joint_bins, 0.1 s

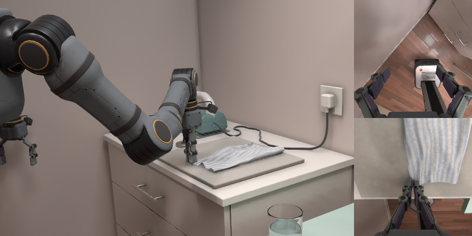R joints 18 33 91 32 -108 47, 499 -395 885, 2 -2 -100, -73 -68 0, 4. L joints 23 0 84 0 -107 0, 532 216 833, 0 0 -100, 0 -100 0, 106. Torso joints 736. Camera -759 -712 1312, 94 26 -23, 25 -96 -7

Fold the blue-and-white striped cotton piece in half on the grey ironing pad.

128 128 128 128 128 128 38 128 128 128 128 128 128 255 128
